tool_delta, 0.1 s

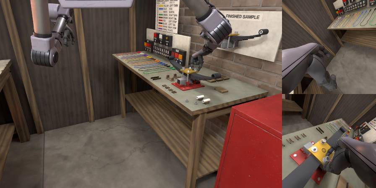R 363 368 1211, 0 100 -2, -59 1 81, 12, tips 15 27 124, 22 66 126, 5 43 74, -11 40 66, -27 38 59. L -450 210 1208, 0 100 0, 0 0 -100, 38, tips 15 -10 115, 24 -82 117, 5 -43 74, -11 -40 66, -27 -38 59. Base. Camera 1353, 0 41 91, 100 1 0

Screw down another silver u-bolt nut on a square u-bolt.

R500503498500500442496t500503500i500495500m500500500r500500500l500500500 L500500500500500500499t500500500i500500500m500500500r500500500l500500500 B500500500
